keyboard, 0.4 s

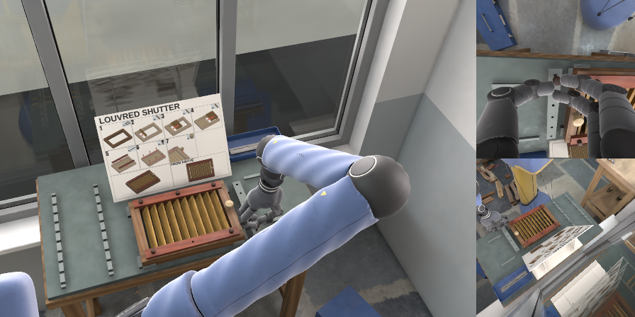R 101 1314 917, -13 99 -4, -94 -14 -31, 2, tips 0 -13 159, 15 16 161, -15 5 159. Base. Camera 1386, 2 74 67, 100 -3 0

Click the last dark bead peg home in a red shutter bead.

> a26 r39 s8 x2
